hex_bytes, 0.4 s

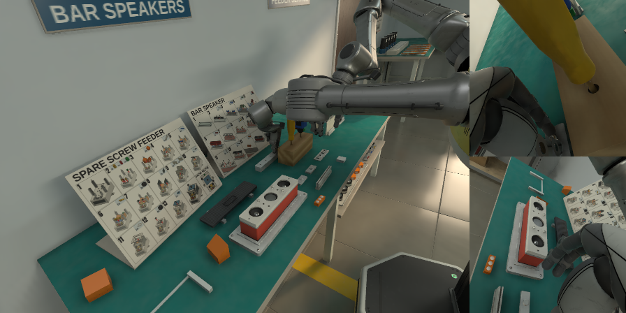R 276 356 770, 0 100 0, -87 0 -49, 70, tips 11 7 134, 26 94 135, 7 94 135, -11 44 72. L 123 526 973, 0 100 0, -46 0 -89, 0, tips 17 -40 134, 17 -62 135, 7 -47 74, -11 -44 66. Base. Camera 565, -5 49 87, 99 11 0

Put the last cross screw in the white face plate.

8008008008008008005188008008008008008008008008008008008007FB7FB75C800800800FFF800800800800800800800800800800800800800800800
